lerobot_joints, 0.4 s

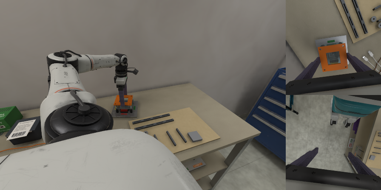R joints 125 30 -89 100 -56 102 -106, 371 -104 1206, 0 0 -100, 0 100 0, 128. L joints 72 106 -86 70 -81 80 -58, 208 738 941, -1 0 -100, -35 -94 0, 111. Torso joints 404. Base. Head 70 33. Camera 100 84 1393, 29 79 -54, 94 -34 0
{"right_j1.pos": 125.4, "right_j2.pos": 30.2, "right_j3.pos": -88.9, "right_j4.pos": 100.4, "right_j5.pos": -55.9, "right_j6.pos": 102.1, "right_j7.pos": -105.7, "right_grip.pos": 100, "left_j1.pos": 72.0, "left_j2.pos": 106.4, "left_j3.pos": -85.6, "left_j4.pos": 70.1, "left_j5.pos": -81.0, "left_j6.pos": 79.9, "left_j7.pos": -57.7, "left_grip.pos": 87, "t1.pos": 403.9, "forward.pos": 0.0, "left.pos": 0.0, "turn_left.pos": 0.0, "pan.pos": 69.9, "tilt.pos": 32.9}

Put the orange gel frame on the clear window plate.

{"right_j1.pos": 125.4, "right_j2.pos": 30.2, "right_j3.pos": -88.9, "right_j4.pos": 100.4, "right_j5.pos": -55.9, "right_j6.pos": 102.1, "right_j7.pos": -105.7, "right_grip.pos": 100, "left_j1.pos": 72.0, "left_j2.pos": 105.9, "left_j3.pos": -85.2, "left_j4.pos": 69.5, "left_j5.pos": -80.9, "left_j6.pos": 80.2, "left_j7.pos": -57.5, "left_grip.pos": 79, "t1.pos": 404.0, "forward.pos": -0.1, "left.pos": 0.0, "turn_left.pos": 0.0, "pan.pos": 69.9, "tilt.pos": 32.9}
